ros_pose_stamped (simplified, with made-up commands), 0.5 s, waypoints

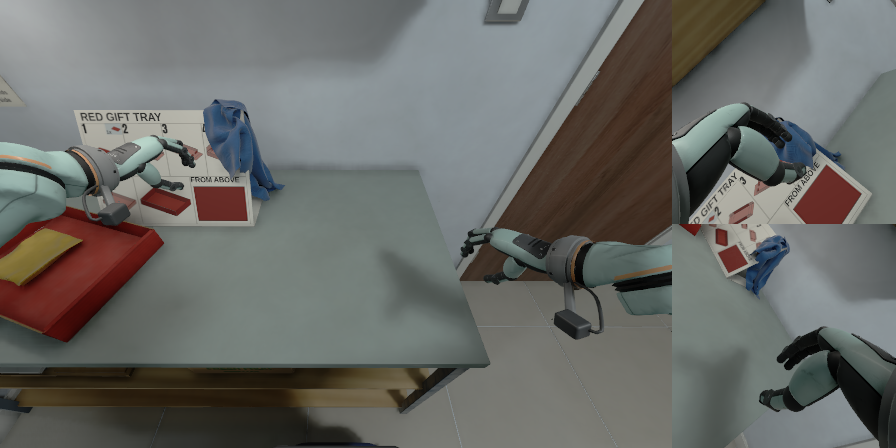R 424 -241 951, 23 12 -97, 84 48 26, 39, tips 13 14 105, 18 65 105, 4 66 105. L 553 274 1043, 49 -18 -85, -80 29 -52, 31, tips 13 -18 104, 17 -61 105, 3 -61 105. Base. Head 0 36. Camera 176 0 1315, 68 0 -73, 0 -100 0
right_pose: {position: {x: 0.4240, y: -0.2411, z: 0.9514}, orientation: {x: 0.498, y: 0.857, z: 0.111, w: 0.068}}
right_gripper: {position: 0.0390}
right_thumb: {thumb_x: 0.0127, thumb_y: 0.0136, thumb_z: 0.1046}
right_index: {index_x: 0.0180, index_y: 0.0650, index_z: 0.1052}
right_middle: {middle_x: 0.0036, middle_y: 0.0656, middle_z: 0.1051}
left_pose: {position: {x: 0.5534, y: 0.2735, z: 1.0433}, orientation: {x: -0.551, y: 0.789, z: -0.223, w: 0.154}}
left_gripper: {position: 0.0306}
left_thumb: {thumb_x: 0.0128, thumb_y: -0.0180, thumb_z: 0.1042}
left_index: {index_x: 0.0175, index_y: -0.0609, index_z: 0.1052}
left_middle: {middle_x: 0.0034, middle_y: -0.0615, middle_z: 0.1049}
base: {forward: 0.0000, left: 0.0000, turn_left: 0.000}
head: {pan: 0.001, tilt: 0.629}

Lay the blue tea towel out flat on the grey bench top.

right_pose: {position: {x: 0.4241, y: -0.2412, z: 0.9513}, orientation: {x: 0.498, y: 0.857, z: 0.111, w: 0.068}}
right_gripper: {position: 0.0393}
right_thumb: {thumb_x: 0.0128, thumb_y: 0.0135, thumb_z: 0.1046}
right_middle: {middle_x: 0.0036, middle_y: 0.0658, middle_z: 0.1050}
left_pose: {position: {x: 0.7103, y: 0.3032, z: 1.1034}, orientation: {x: -0.567, y: 0.709, z: -0.327, w: 0.264}}
left_gripper: {position: 0.0314}
left_thumb: {thumb_x: 0.0129, thumb_y: -0.0175, thumb_z: 0.1043}
left_index: {index_x: 0.0175, index_y: -0.0613, index_z: 0.1053}
left_middle: {middle_x: 0.0034, middle_y: -0.0619, middle_z: 0.1046}
base: {forward: 0.0000, left: -0.0002, turn_left: 0.000}
head: {pan: 0.003, tilt: 0.631}
